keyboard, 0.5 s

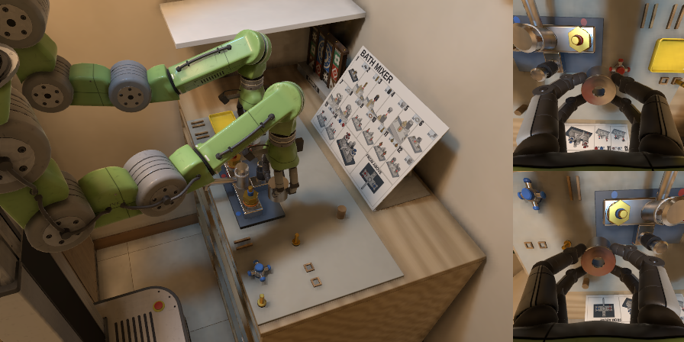R 54 748 675, -1 100 0, -32 0 95, 33, tips 19 -24 146, 18 24 145, -18 24 146, -18 -24 146. L -15 748 889, -1 100 -1, -32 0 95, 33, tips 19 25 146, 18 -24 145, -18 -24 146, -18 24 146. Base. Camera 896, 0 72 69, 100 0 0

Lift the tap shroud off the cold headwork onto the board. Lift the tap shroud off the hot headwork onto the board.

R> d86 f63 s22 x15 L> d59 f62 w67 x15
